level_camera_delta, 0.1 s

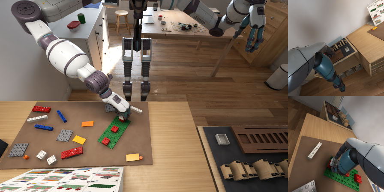R -85 682 455, 0 100 -1, 88 0 -47, 13, tips 21 34 153, 23 82 155, 9 54 83. L 552 336 721, 0 100 0, -6 0 100, 119, tips 21 13 152, 30 -130 154, 6 -130 154. Base. Camera 748, 4 74 67, 100 -6 0

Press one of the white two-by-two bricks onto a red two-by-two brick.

R499504500500500500487t501506499i501494499m500500500 B500500500
